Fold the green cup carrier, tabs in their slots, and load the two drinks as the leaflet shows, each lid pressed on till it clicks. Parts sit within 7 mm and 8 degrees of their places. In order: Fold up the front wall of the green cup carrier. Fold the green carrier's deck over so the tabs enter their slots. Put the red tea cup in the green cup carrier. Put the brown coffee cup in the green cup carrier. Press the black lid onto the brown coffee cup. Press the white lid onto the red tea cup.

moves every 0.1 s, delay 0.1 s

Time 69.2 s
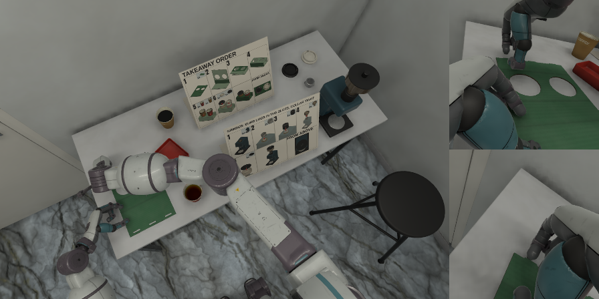C569 R381808339504600493453509588026t524526634i525591635m508554593e504725318 L398807296566566535546501411026t523475654i522410655m508446593e427804159

R501505506e504506501
R500505506 Lt488500498i496494500
R499506505 L501515501
R498506505 Lt487499499i495493500
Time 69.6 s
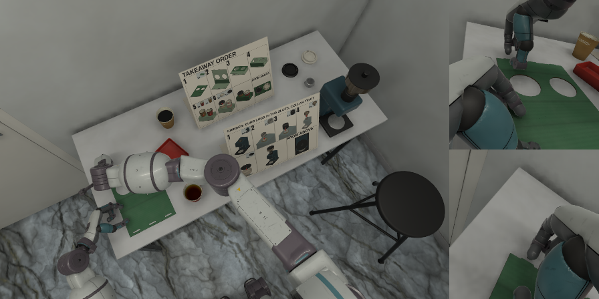C569 R382809341504600493453509588026t524526634i525591635m508554593e505727318 L398807297566566536547502412027t523476653i522410655m509446593e428804158

R498506504
R499506505
R499506505 Lt486499499i495493500
R498506505
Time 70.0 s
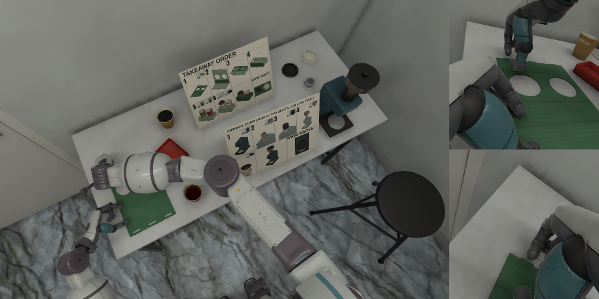C569 R382811342504600493453509588026t524526634i525591635m508554593e505728317 L398807296566566536547501412027t523475653i522410655m509446593e428804158

R498506504 Li495492500
R498506504 Lt485499499
R498506505
R498506505 Lt485500498
